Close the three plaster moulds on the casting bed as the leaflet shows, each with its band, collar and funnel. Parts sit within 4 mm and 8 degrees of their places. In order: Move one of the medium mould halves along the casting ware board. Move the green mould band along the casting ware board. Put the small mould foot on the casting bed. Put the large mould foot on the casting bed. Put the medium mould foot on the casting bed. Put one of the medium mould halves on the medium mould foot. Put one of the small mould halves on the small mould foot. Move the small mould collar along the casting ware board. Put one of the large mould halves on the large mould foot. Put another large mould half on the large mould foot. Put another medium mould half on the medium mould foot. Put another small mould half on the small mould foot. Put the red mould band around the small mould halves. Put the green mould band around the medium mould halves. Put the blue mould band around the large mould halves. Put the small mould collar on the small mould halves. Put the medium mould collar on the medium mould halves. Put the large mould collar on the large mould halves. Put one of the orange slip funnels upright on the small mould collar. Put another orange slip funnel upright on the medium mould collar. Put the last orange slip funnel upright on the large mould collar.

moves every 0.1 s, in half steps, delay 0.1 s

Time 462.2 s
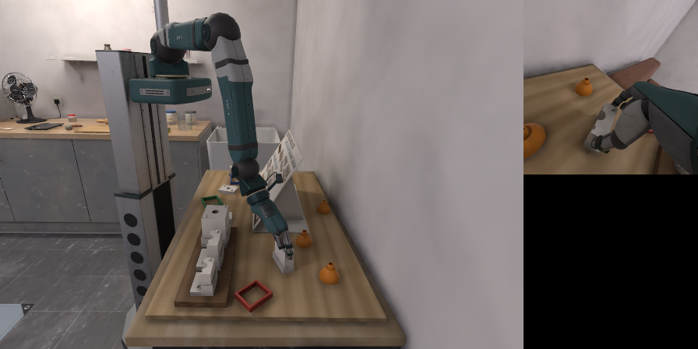C521 R517614408528596509531500405043t515506625i515585626m506544565e474480450

R497470500
R483460500500502500500
R466456499500506500500
R445452498500510500500
R427448496501512501500
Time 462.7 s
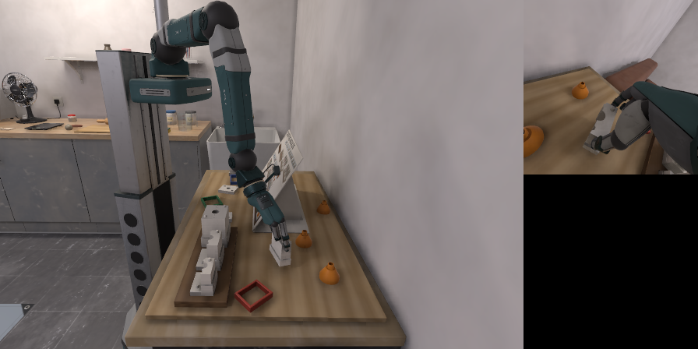C521 R514606408528596508530499405044t515505624i515584625m506545563e472472449

R417446497501514501500
R411442497500516500500
R408442497500516500500
R411444497500516500500
R419452497500516500500
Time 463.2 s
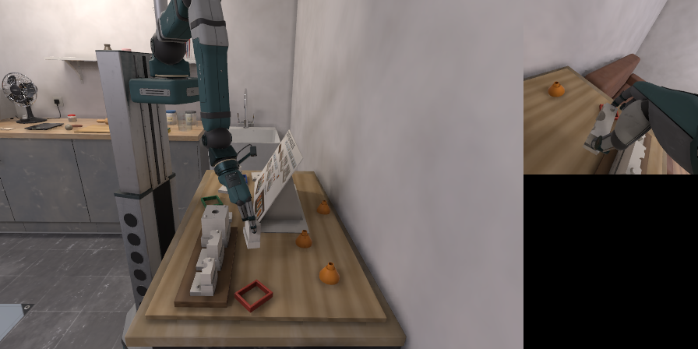C521 R492592407529596504517499401044t515505624i515584625m506545563e461456446

R425464497501516501500
R421480496501516501500
R418492496500518500500
R422500497500516500500
R432502496500514500500
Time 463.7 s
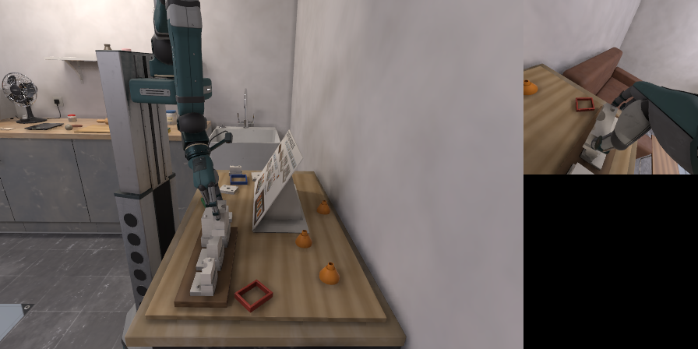C521 R472584407530595500502500400044t515505624i515584625m506545563e449447444

R448510498500512500500
R463522499500508500500t502523499
R479540498
R492556497
R496562499
